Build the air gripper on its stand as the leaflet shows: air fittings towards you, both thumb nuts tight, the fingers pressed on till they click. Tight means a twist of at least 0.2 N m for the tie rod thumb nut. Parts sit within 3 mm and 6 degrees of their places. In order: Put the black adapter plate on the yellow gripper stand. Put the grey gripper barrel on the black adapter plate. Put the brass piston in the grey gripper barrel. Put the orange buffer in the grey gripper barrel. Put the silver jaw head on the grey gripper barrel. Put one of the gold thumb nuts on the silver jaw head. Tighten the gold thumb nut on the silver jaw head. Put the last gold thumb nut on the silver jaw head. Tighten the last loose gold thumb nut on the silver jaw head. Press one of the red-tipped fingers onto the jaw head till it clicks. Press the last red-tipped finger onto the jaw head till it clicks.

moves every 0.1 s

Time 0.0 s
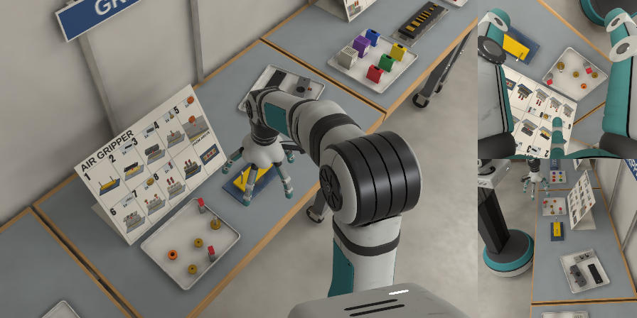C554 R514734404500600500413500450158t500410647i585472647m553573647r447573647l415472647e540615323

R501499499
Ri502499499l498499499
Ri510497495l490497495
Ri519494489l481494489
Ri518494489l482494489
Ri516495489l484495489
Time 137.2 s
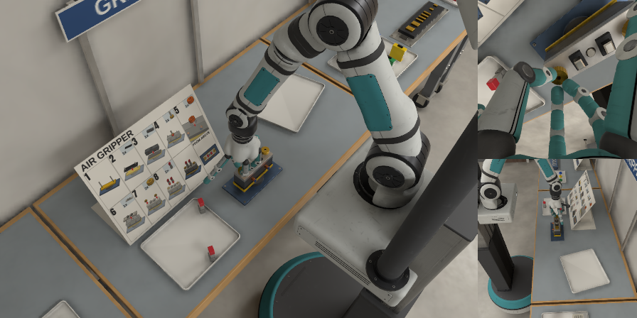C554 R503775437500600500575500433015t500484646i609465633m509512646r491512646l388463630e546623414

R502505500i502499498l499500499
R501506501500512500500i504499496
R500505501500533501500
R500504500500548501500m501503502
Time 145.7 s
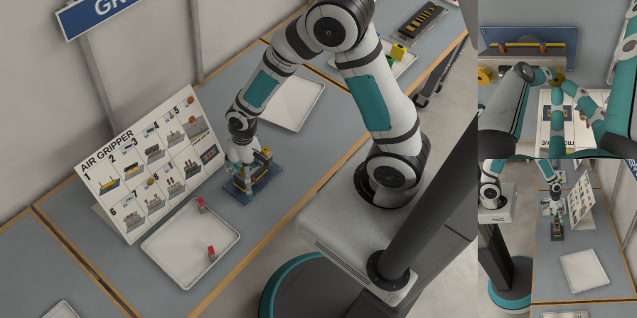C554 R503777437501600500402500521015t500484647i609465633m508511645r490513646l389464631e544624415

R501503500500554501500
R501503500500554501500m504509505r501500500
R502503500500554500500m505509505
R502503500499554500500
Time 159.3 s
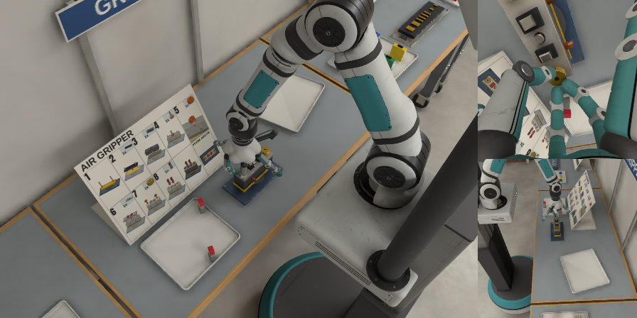C554 R503777437500600501442500418015t500483646i609465633m508511645r490513647l389464631e544624415

R502504500500555500500m503505504
R502505500500555500500
R502505500500554500500t500501501m504506504
R502505500500554500500m505507504
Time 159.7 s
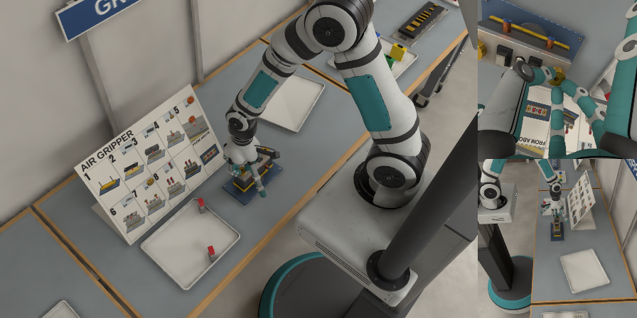C554 R502777437500600501401500483014t500484647i609465633m507511645r490513647l389464631e544624415

R502505500499554500500
R502505500499554500500m506507504
R502505499500554500500m507507504r500500499
R501505499500554500500m507507505
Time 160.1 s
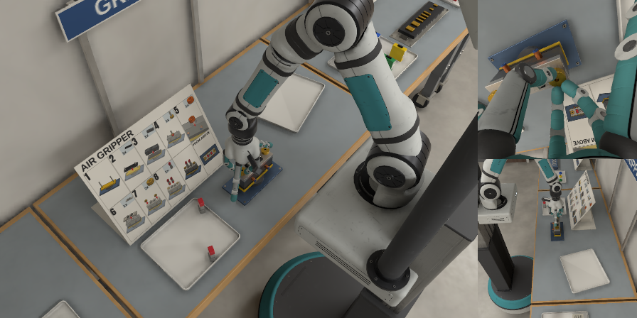C554 R503777438500600500413500550015t500485647i609465633m507512646r490514647l389464631e544624415

R501505499500554500500t500499500m508507505
R501505499500555500500
R501505499500555500500t500498500m509507505
R501505499500554500500m509508505r500499500
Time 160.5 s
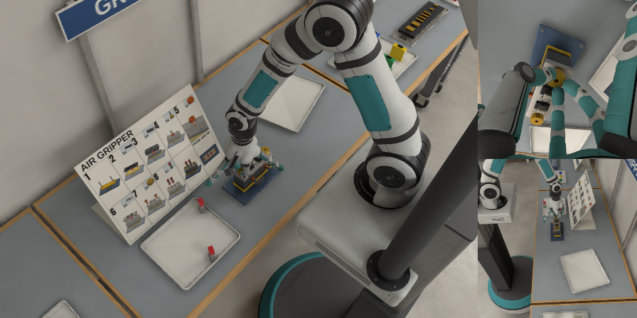C554 R503777437500600500474500597016t500484646i609465633m510512647r491514646l389464631e544624415

R502505500499554500500
R502504499499554501500m498498499
R502503499500554500500t500499501m495495497r498497501
R501503499500554500500m494494497
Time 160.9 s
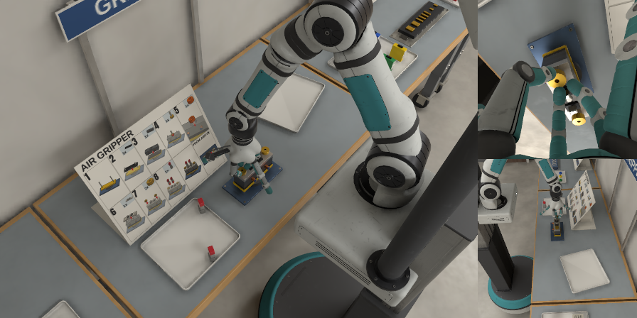C554 R503777438501600500558499582020t500483647i609465633m512516649r493515646l389464631e544624415

R501504499499554500500r496496501
R501504499499555501500m498498498
R501504499500555501500m498498498r495495501
R501503499500554500500t500501500m497498498r494495501
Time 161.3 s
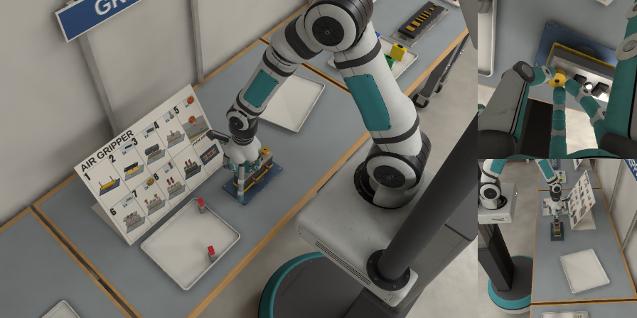C554 R503777438500600500599500517018t500482647i609465633m511514647r493514646l389464631e544624416

R500503499500554500500m497497498
R500504499500541501500t500502499r494496500
R500503499500520501500
Rt500502499
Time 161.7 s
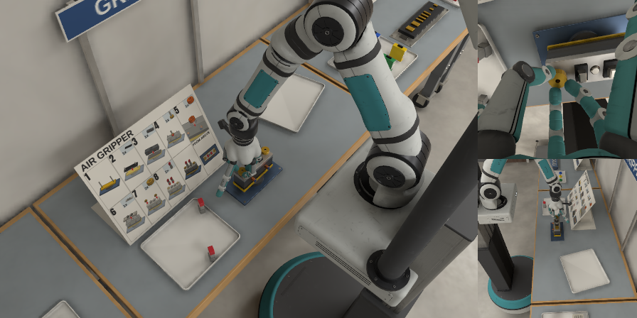C554 R503778437500600500596500471020t500483647i609465633m511515647r486512647l389464631e544624416

Rm497497498r500496499
Rt500502499m496496498
R501500499r502497499
R501497499t500503499m496495498
R501497499500487500500m495495497r503497498
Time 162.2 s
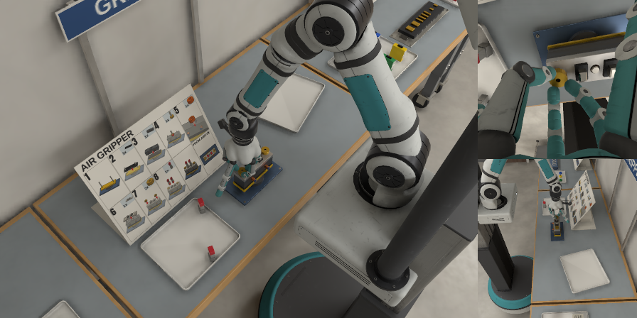C554 R503777437500600500596500471019t500483647i609465633m511515647r486510647l389464631e544624415

R501498500500466500500r503498498
R501499500500452500500r504503500
R500499500500448500500
R500499500500447501500t500499500m500495499r502504501
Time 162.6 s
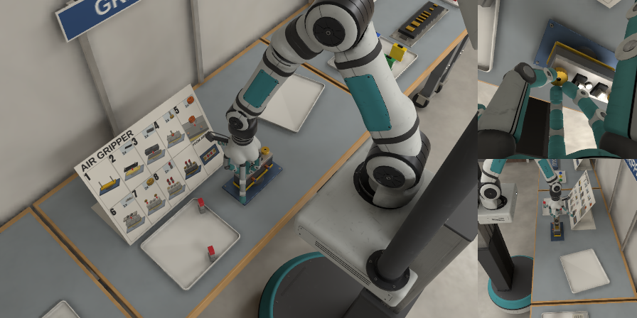C554 R503777437501600500595499532014t500486646i609465633m506515646r490511646l389464631e544624415

R500500501500447501500
R500500501500447500500t500498500m501493498
R500500500500447500500m502494498
R500500500500447500500m502494498r501502500
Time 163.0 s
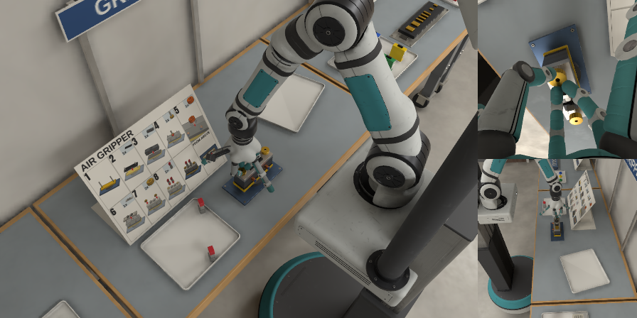C554 R503777437501600500544500590015t500484646i609465633m507513646r490513647l389464631e544624415

R501500500500447500500t500500501m502495499
R501500500500447500500m501496499
R501500499500447500500
R501500499499447500500m500498499
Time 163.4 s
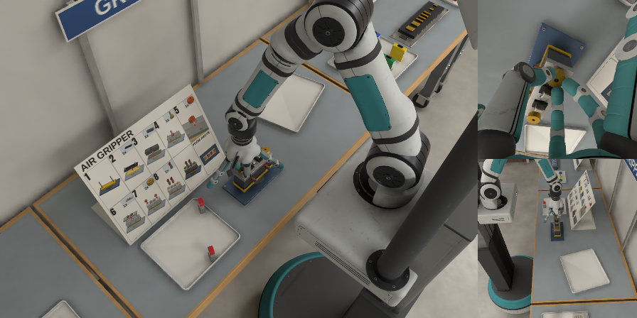C554 R503777437501600501468500595015t500484647i609465633m510510646r490513646l389464631e544624415

R502500500499447500500m500500499
R502500500500447500500
R501500500500447500500m499501500
R501499500500447500500m500502501
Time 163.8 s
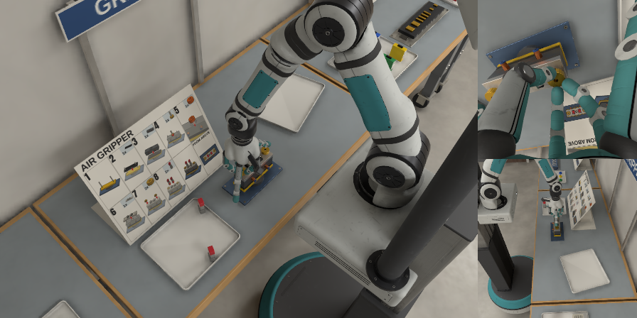C554 R503777437501600500410501544015t500484647i609465633m510510645r490513646l389464631e544624415

R502499500500447500500m500503502
R502500500500447500500t500500499
R502500501500447500500r500499500
R501499501500448500500m500501500
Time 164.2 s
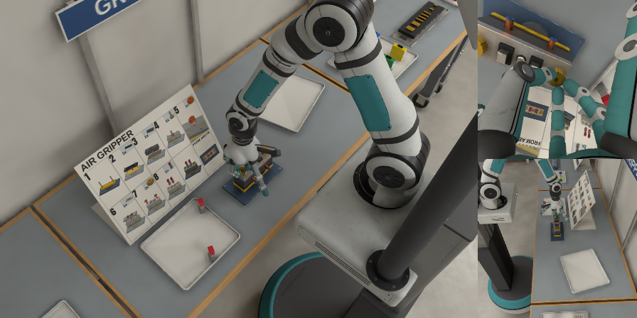C554 R503777437500600500409501459016t500484646i609465633m510513647r491514647l389464631e544624415

R501499500500448500500t500499500
R501500500500447500500
R502500500500447500500t500500501
R502499500500447501500
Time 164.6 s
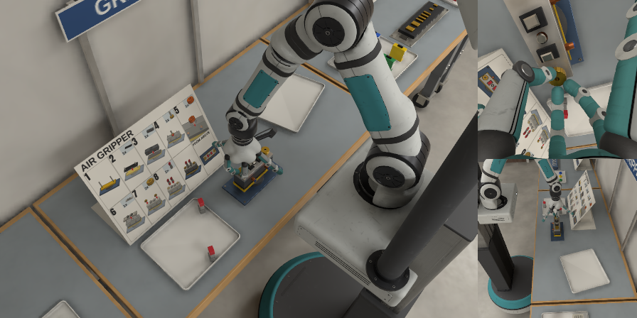C554 R503777437500600500464500407016t500484646i609465633m510513647r491513646l389464631e544624415

R502499500500447501500t500500501i504498496
R501500500500447500500
R501500500500447500500
R501499500500447500500i504499496
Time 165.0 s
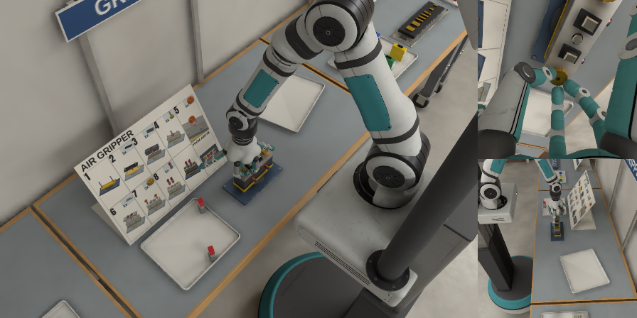C554 R503777437500600500532500405016t500484647i611464631m509514647r491513646l389464631e544624415

R502499500500448500500i503499497
R502502500500461500500
R502505501500482500500
R501505501500509501500
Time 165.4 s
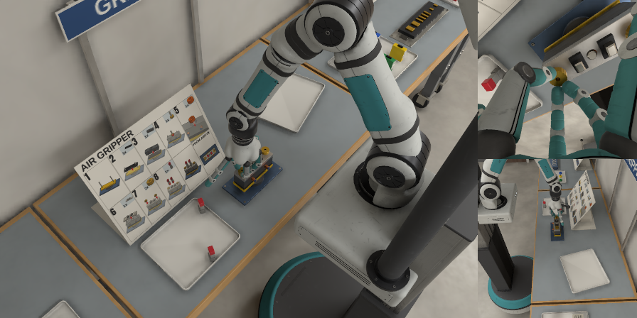C554 R503777437500600500576500434016t500484647i611464631m507514645r491513646l389464631e544624415

R501505501500534501500m503499501
R501505501500549500500
R501505500500554500500r499500500
R501505500500555500500t500500499m503499502
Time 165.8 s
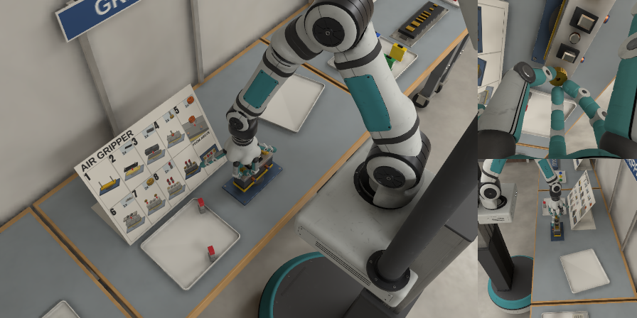C554 R503777437500600500516500401016t500483647i611464630m509513645r491513646l389464631e544624415

R502505501500555500500
R502504501500554500500m503500502
R502504500500554501500m503500503
R502505500500554501500i501500499m502501502r501499500
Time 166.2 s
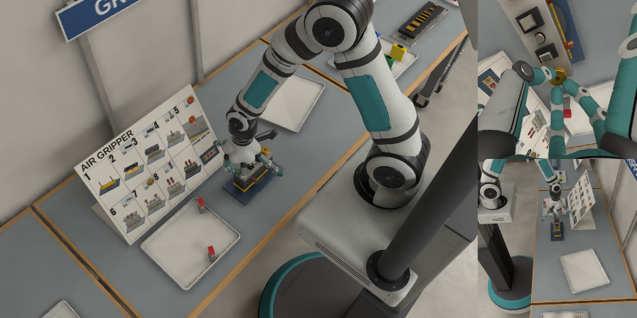C554 R502777437499600501442500419016t500483646i612464630m509511646r490513646l389464631e544624415

R502505500500554500500t500504498i500500499m499499499r503497498l500500499
R503505500499554500500t500507497i497501503m497497498r504494497l503501503
R503505500499555500500i494502505r504495497l506502505
R502504499500555500500t500504499i495502504m498498499r502498499l505502504
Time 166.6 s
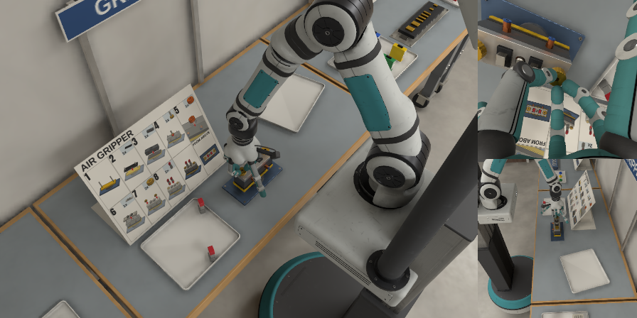C554 R502777438500600500403500474012t500486645i608465634m509512645r492511645l392465634e544624415

R502504499500554500500t500504498r502497498
R502504499499554500500i496501503m498497498l505502503
R502504499499554500500t500505498i494502504r503497498l506502504
R502504499500554500500t500504498i494502504l506502504
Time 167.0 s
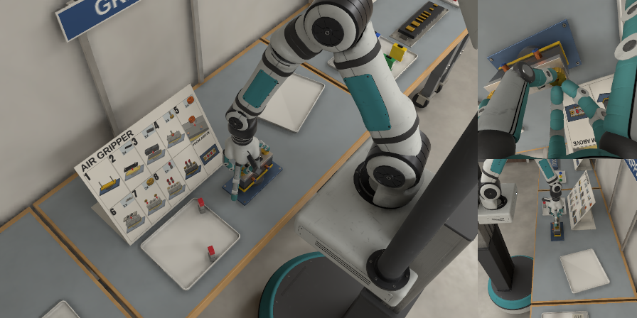C554 R503777438500600500418500558012t500486645i601467639m508512645r491511645l400468639e544624415

R502504498500554500500t500505498i495502504m498496498r503496498l507502504
R501504498499555500500i495502503l507502504
R501504498499555500500
R501504498500554501500i499500500l506502503
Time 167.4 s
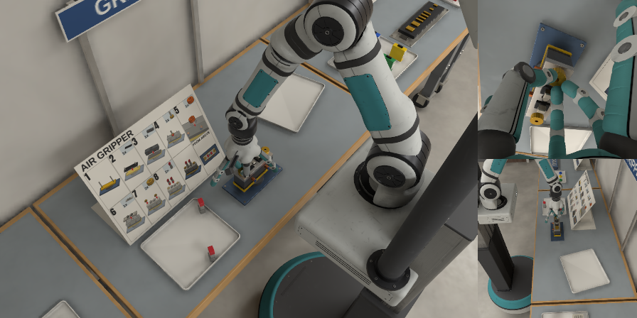C554 R503777438501600500483500599012t500486645i595470643m507512645r491511645l406470643e544624416

R501504498500554501500t500504498i498500501m499496499r503496498
R501504498499554500500t500503498i497501501m499497499r503497498
R500504498499554500500
R500504498499555500500t500502499m499497499
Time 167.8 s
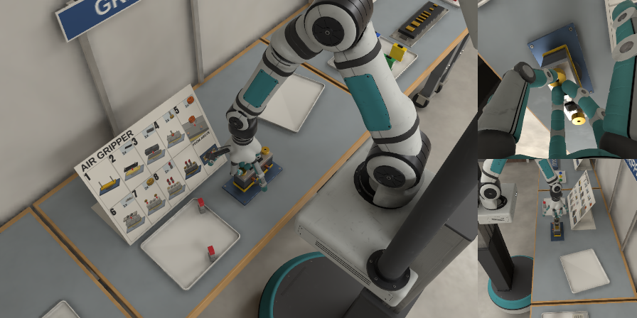C554 R503777438501600500557500582012t500487644i592470644m508512645r492513645l410471645e544624415

R500504498500555501500i498500501l499500500
R501504498500554501500t500503499i498500501m497497498r502495498l500499500
R500504498499554501500r502494498l501500500
R500504499499554500500m497497498
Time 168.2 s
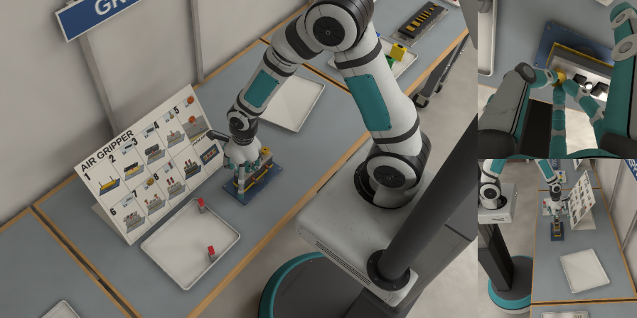C554 R503777438500600500599500517012t500488645i590470645m509511645r494513645l411471645e544624415

R500504499499554500500r501494498
R500504499500541501500t500502499i499501500r500495498
R500504499500520501500t500501499m497498499l499500500
Ri501500500r499496499l498500500
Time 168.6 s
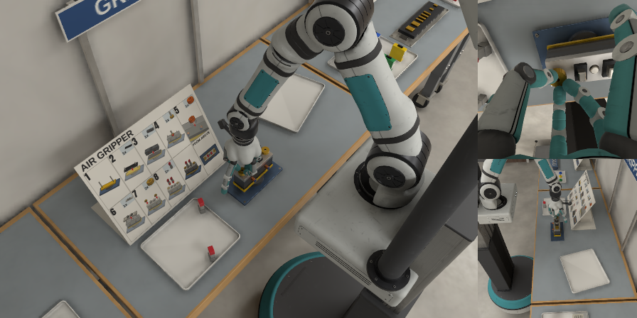C554 R503777437500600500596500472012t500487645i589471645m510511645r494513645l410471645e544624415

Ri502499499l498499499
Rt500502499r500495499
R500501499t500501499i503499498m497499499r499496499l497499498
R500497499t500496501i511496493m500503501r496500501l489497494
R500495499500488500500t500491502i516495490m503507501r493505501l485496491
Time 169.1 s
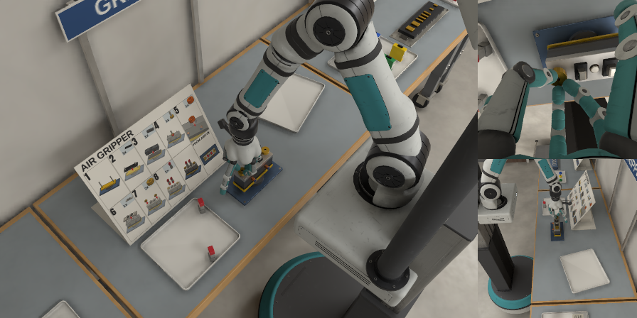C554 R503777437500600500596500474014t500485645i596469641m510512646r492512646l403469641e544624415

R500496499500467500500t500490502i514495491m504507501r493507501l487496491
R501499499500453500500i510497492m504506501l488496491
R502500500500448500500i508497493l491497492
R502499500500447500500i506498495
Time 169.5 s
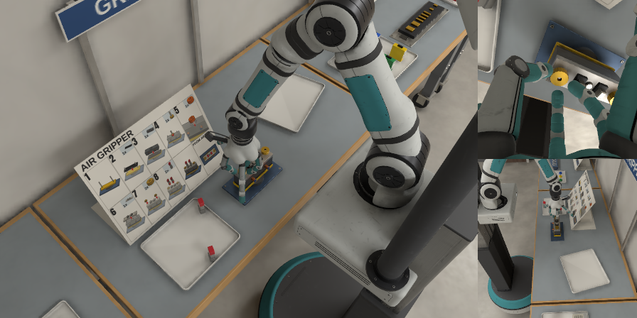C554 R503776437500600500595500532030t500477646i608465632m514518646r487519646l390464632e545623415

R502499500500448500500i504499497
R501499500500448500500
R501499500499446500500
R501499501499445500500
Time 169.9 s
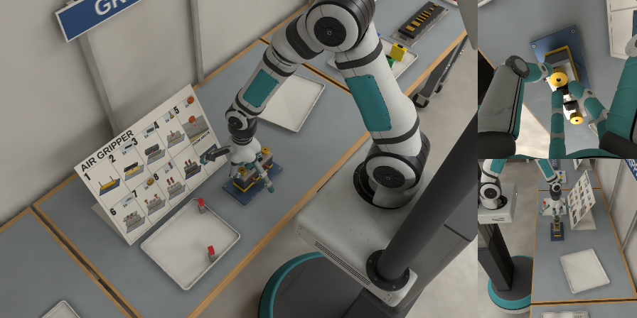C554 R503776437501600500535500594031t500477646i612464629m514519647r486519646l388464629e545623415

R502500501500445500500
R502500500500446500500
R501499499500447500500
R501499500500447500500
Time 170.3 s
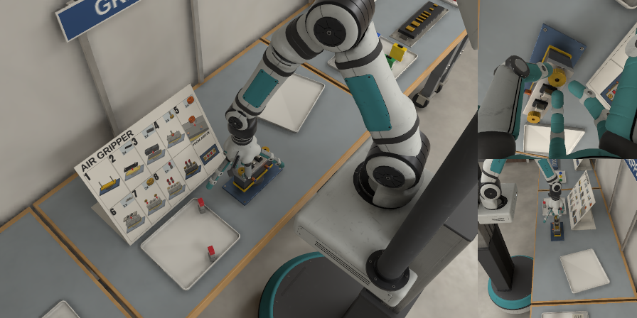C554 R503776437501600500458500591031t500477646i612464629m514519647r486519646l388464629e545623415

R501499500500447500500
R502500500500448500500
R501499500500448500500
R501499500500448500500
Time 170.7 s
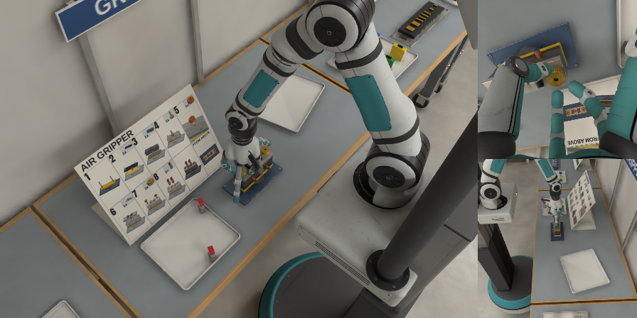C554 R503776437501600500406500535031t500477646i612464629m514519647r486519646l388464629e545623415

R501499500500448500500
R502500500501450500500
R502503500505467499500
R502506499509487499500
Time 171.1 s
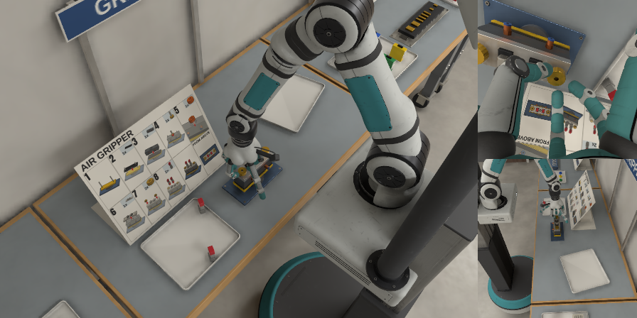C554 R503777437501600505403502477031t500477646i612464629m514519647r486519646l388464629e544623414

R501508498509498500500
R501507499506501500500l500500501
hold
R502501501
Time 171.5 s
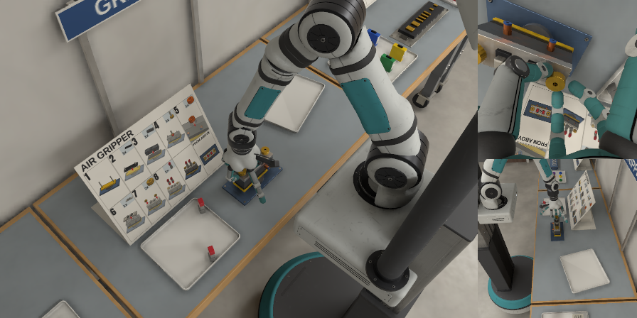C554 R503780437501599512403504478031t500477646i612464629m514519647r486519646l387463629e541625412

Rl501500500
hold
Rt500501500m499499500r500499500
R501498500t500504500m497496500r502496500
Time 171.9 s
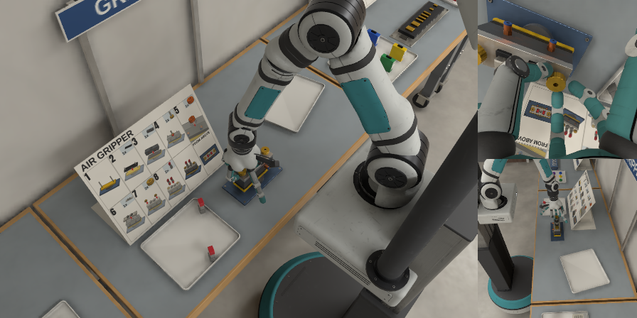C554 R503780437501599512403504478030t500477646i612464629m514519647r486519646l391465633e541625412

R501497500r503496500
R501497500t500504500m497496500r503496500
Rt500499500m497496500r503496500
Rm497496500r503496500
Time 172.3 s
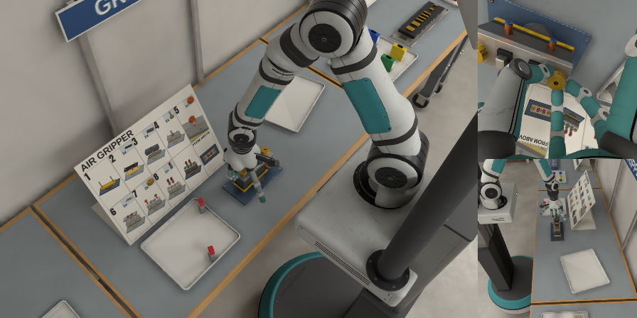C554 R503779437501599512403504478023t500478647i612464629m511514647r489515647l391465633e542625412

Rm497495500r500500499
Rt500510496i499500501m496495496r504495496l497499497
Rt500519490i494502505m492489491r508489491l499500499
Rt500521488m490487489r510486491l503501502
Rt500517490i494502505m492488491r508488492l505502504
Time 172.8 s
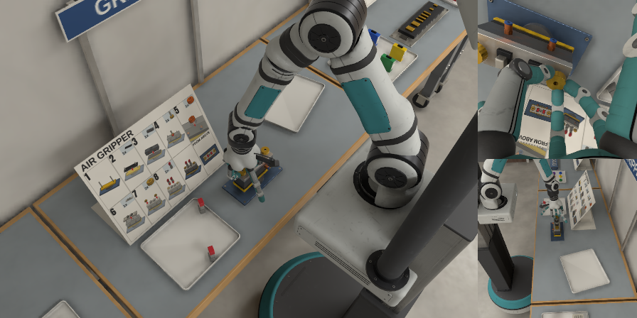C554 R503779437501599512403504478019t500481646i608465634m509513646r490514646l395466636e542625412

Rt500517491i494502505r508487493l505501504
Ri494502505m491487491r508487492l502501502
Rt500518490i494502504r508486492l501500500
R501499500500505500500t500519489i494502504r508486491l501500500
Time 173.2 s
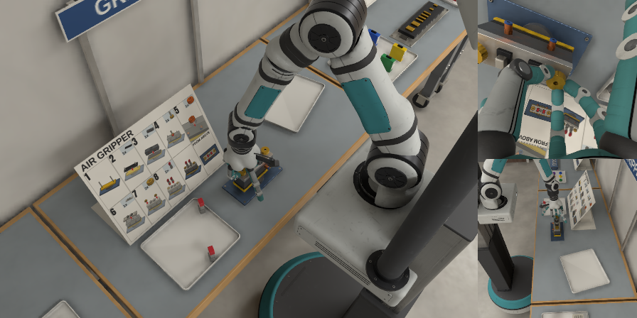C554 R503779437501599512402504479019t500481646i601467639m509513646r490514646l400468640e542625412

R501499500500511500500i493502504m491486491r509486491l501500501
R501499500500514500500i493502504m490486490r509485490l505502503
R501499500500514500500t500520488i493502504
R501499500500514500500i494502503m489486489r508484490l503501502
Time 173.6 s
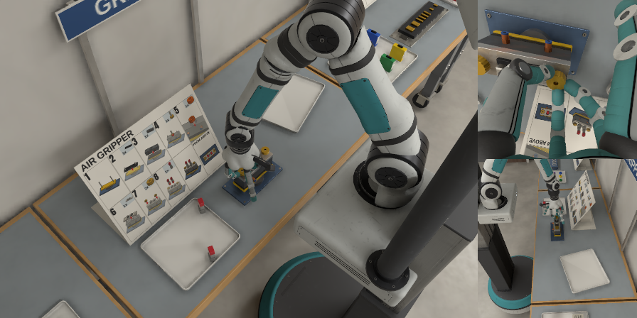C554 R503779437504599512400504498019t500481646i593470643m510513646r491514646l404469642e541625412

R501499500500514501500t500521487i495502502m489485489l503501501
R501499500500514501500t500523485m488484487r509482488l502501501
R501498500500514500500
R501498500500514500500l503501501
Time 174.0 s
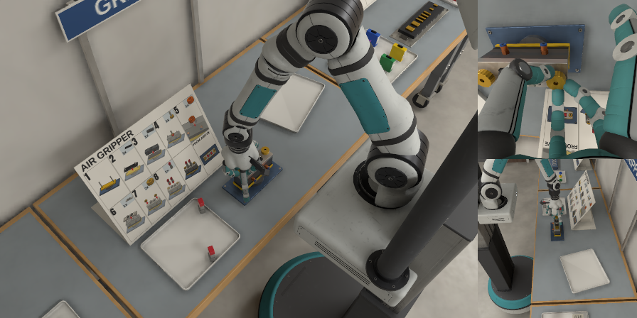C554 R502779437506599511402504519018t500481646i589471645m510512646r491514646l406470643e540625412

R501499500500514500500
R501499500500515500500
R501498499500515500500l502501501
R501498499500514500500
